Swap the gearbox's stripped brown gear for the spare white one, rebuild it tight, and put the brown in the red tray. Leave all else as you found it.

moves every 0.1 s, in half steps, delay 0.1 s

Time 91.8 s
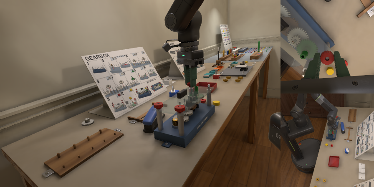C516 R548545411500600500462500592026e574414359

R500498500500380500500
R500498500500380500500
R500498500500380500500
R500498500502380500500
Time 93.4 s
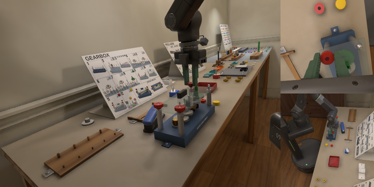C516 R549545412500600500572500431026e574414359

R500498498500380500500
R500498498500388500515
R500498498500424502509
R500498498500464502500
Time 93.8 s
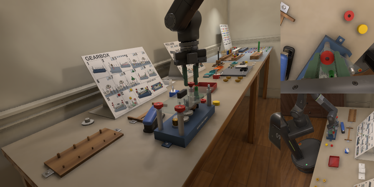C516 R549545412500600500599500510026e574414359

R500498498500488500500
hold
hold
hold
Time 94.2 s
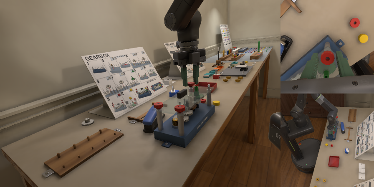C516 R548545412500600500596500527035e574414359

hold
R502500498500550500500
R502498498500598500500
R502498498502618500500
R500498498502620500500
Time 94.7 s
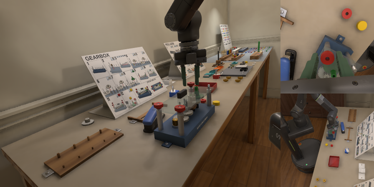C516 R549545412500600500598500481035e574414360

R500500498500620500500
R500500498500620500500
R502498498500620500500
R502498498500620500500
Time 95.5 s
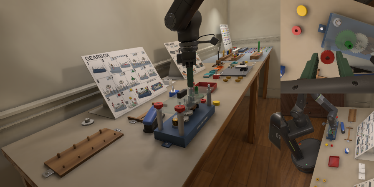C516 R548545412500600500461500408035e574414359

R502498498500620500500
R502500498500620500500
R500500498502620500500
R500498498502620500500
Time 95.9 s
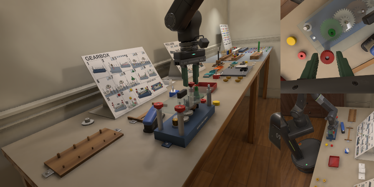C516 R549545412500600500404500472035e574414360

R500498498500620502500
R502498498500620502500
R502498498500620500500
R502498498500620500500
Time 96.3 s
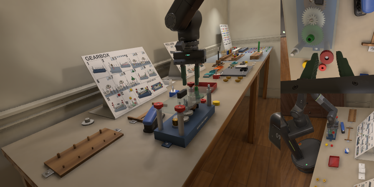C516 R549545412500600500418500557035e574414359

R500500498500620500500
R500500498500620500500
R500498498500620500500
R502498498500612500480
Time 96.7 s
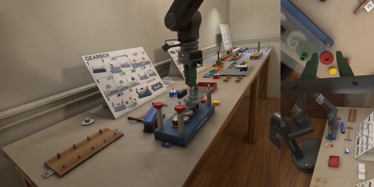C516 R548545412500600500493500600035e574414360

R502498498500576500500
R502498498502536500500
R500498498502512500500
hold
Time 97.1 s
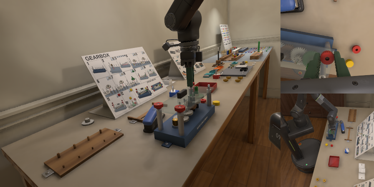C516 R549545412500600500540500592027e574414359

hold
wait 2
R500500500500450500500
R502498500500400500500
R502498500502380502500
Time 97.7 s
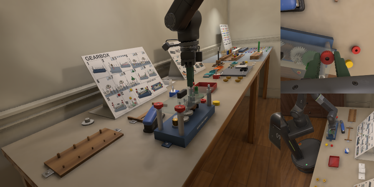C516 R549545412500600500527500596026e574414359

R500498500500380500500
R500498500500380500500
R500498500500378500500
R500498500500378500500
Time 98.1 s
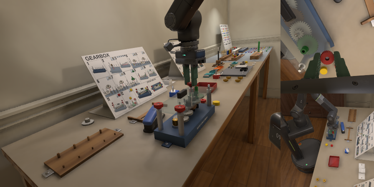C516 R549545411500600500443500582026e574414359

R500498500500378500500
R500498500500378500500
R500498500500378500500
R500498500500380500500
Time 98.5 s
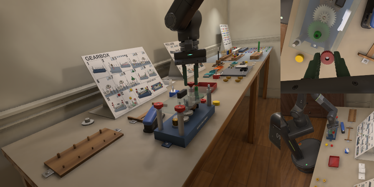C516 R549545411500600500400500507026e574414359

R500498500500380500500
R500498500500378500500
R500498500500378500500
R500498500500378500500
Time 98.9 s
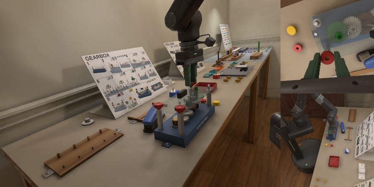C516 R549545411500600500431500427026e574414359

R500498500500378500500
R500498500500378500500
R500498500500378500500
R500498500500378500500
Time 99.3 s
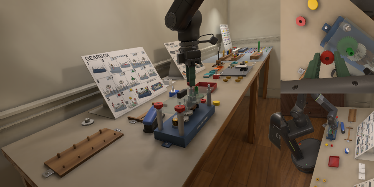C516 R549545412500600500513500401026e574414359

R500498498500380500500
R500498498500380500500
R500498498500378500500
R500498498500380500500
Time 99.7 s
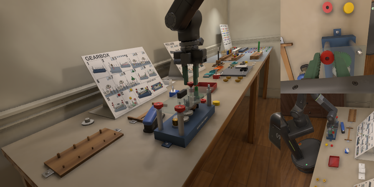C516 R549545412500600500586500448026e574414359

R500498498500388500514
R500498498500424500509
R500498498500464500500
R500498498500488500500
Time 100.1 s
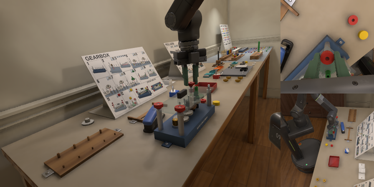C516 R549545412500600500598500521026e574414359

hold
hold
R502500498
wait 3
R502498498500548500500
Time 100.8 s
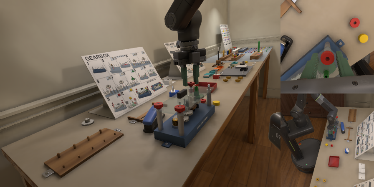C516 R549545412500600500596500527035e574414359

R502498498500598500500
R500498498500618500500
R500498498500620500500
R500500498500620500500
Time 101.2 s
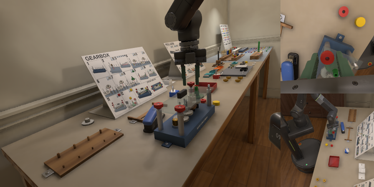C516 R549545412500600500596500470035e574414359

R502500498500620500500
R502498498500620500500
R502498498500620500500
R500498498500620500500
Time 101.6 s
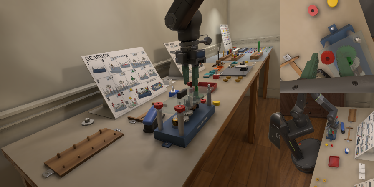C516 R549545412500600500537500407035e574414359

R500500498500620500500
R500498498500620500500
R502498498500620500500
R502498498500620500500
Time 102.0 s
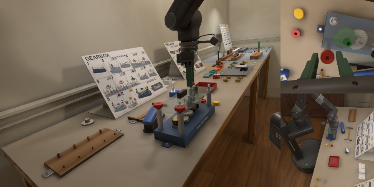C516 R548545412500600500451500413035e574414359

R502500498500620500500
R500500498500620500500
R500498498500620500500
R502498498500618500500
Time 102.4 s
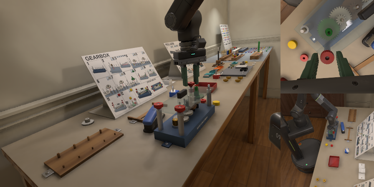C516 R549545412500600500401500484035e574414359

R502498498500618500500
R502500498500620502500
R500500498500620502500
R500498498500620500500
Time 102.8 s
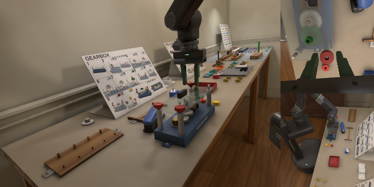C516 R549545412500600500425500566035e574414359

R500498498500620500500
R502498498500620500500
R502498498500612500480
R502498498500576500500
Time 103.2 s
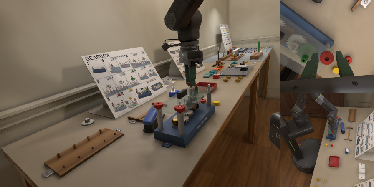C516 R549545412500600500504500600035e574414359

R500498498502536500500
R500500498502512500500
hold
hold
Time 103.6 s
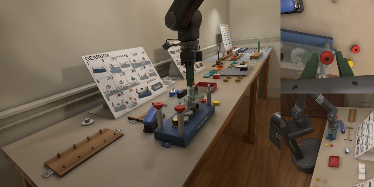C516 R548545412500600501540500592035e574414359

R502498498
hold
hold
hold
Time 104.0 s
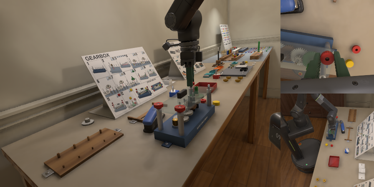C516 R548545412500600500540500592026e574414359

R502498498500450500500
R502498498500400500500
R502498498500382500500
R502498500500380500500
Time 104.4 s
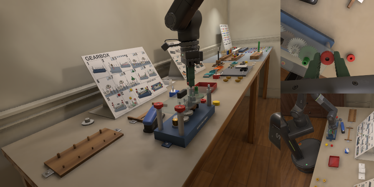C516 R548545411500600500494500600026e574414359

R502498500502380500500
R502498500502380500500
R502498500502380500500
R502498500502380500500
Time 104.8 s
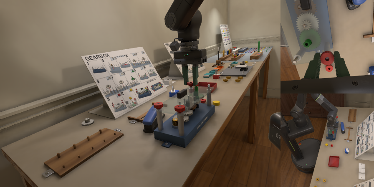C516 R549545411500600500419500558026e574414359

R500498502500380500500
R500498502500380500500
R500498502502378500500
R500498502502378500500
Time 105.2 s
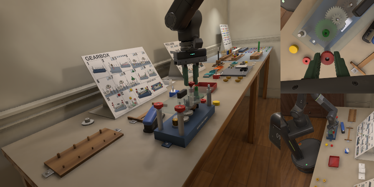C516 R549545411500600499404500473026e574414359

R500498502502380500500
R500498500502380500500
R498498500502380502500
R498498500502380502500
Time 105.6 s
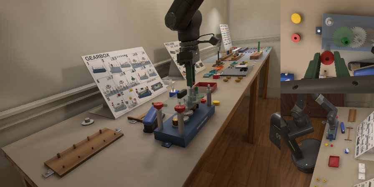C516 R549545411500600500461500408026e574414359

R498498500502380500500
R498498500502378500500
R498498500500378502500
R500498498500380500500
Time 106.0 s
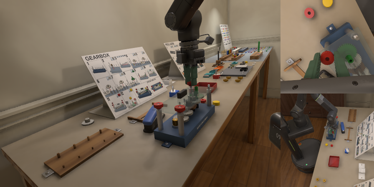C516 R549545412500600500547500412026e574414359

R500496498500380500500
R500494498500380502500
R500492498500380502500
R500494498500388500500
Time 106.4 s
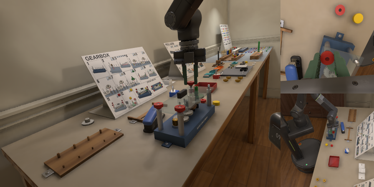C516 R549544412500600500598500481026e574414359

R502496498500430500500
R502498498500474500500
hold
hold
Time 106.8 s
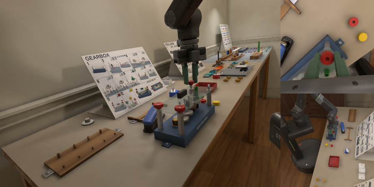C516 R549543412500600500597500524026e575413359

R500478498500522500500
R502458500500548500500
R505452513502574500500
R511460531500592500500
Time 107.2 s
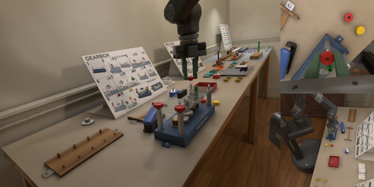C516 R549538412500600500600500500026e577412356

R518480556500602500500
R522504574500604500500
R522528576500604500500
R519546568500604500500
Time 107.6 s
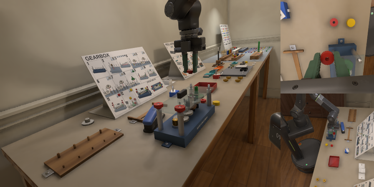C516 R553536425500600500573500432026e578413361

R516562553502604500500
R512574537502606500500
R509582523502606500500
R505584513500604500500
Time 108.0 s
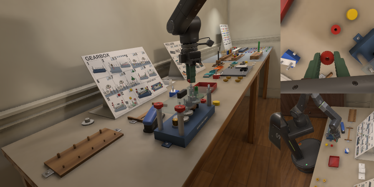C516 R555550436500600500504500400026e574421375

R503582506500598500500
R502576500500586500500
R502556498502554500500
R502532498
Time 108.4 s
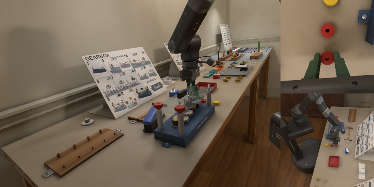C516 R556567437500600500441500419026e569431385

R500514498
R500504498500500500515
R500500498500500500512
hold
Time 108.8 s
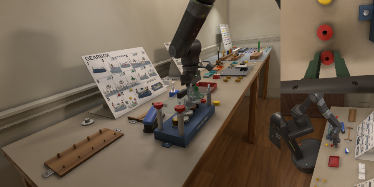C516 R556571438500600500438500422026e567434388

hold
R502498498
hold
hold
